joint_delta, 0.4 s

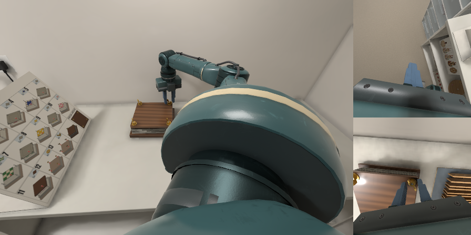R joints 31 78 -28 65 79 -88 25, 382 -648 85, 0 -1 -100, -70 -71 0, 29. L joints 95 67 -88 128 -103 83 62, 428 251 203, 37 -1 -93, -1 -100 0, 0. Torso joints 364. Base. Head -64 40. Camera 66 -77 521, 33 -69 -64, -90 -43 0

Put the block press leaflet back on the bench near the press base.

R515525513549511458533558 L507511506500511505488500 B500500500
